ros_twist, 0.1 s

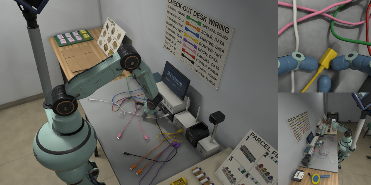R 498 56 7, 9 49 -87, 93 27 25, 23, tips 0 -19 132, 18 10 133, -17 10 132. Base. Camera -78 -919 1112, 36 68 -63, 88 -47 0

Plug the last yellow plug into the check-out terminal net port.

twist: {linear: {x: -0.002, y: 0.007, z: -0.008}, angular: {x: 0.00, y: 0.00, z: 0.00}}
gripper: {position: 0.017}
thumb: {thumb_x: 0.000, thumb_y: 0.058, thumb_z: 0.004}
index: {index_x: -0.051, index_y: -0.020, index_z: 0.001}
middle: {middle_x: 0.043, middle_y: -0.024, middle_z: 0.002}
cmd_vel: {linear: {x: 0.000, y: 0.000}, angular: {z: 0.00}}
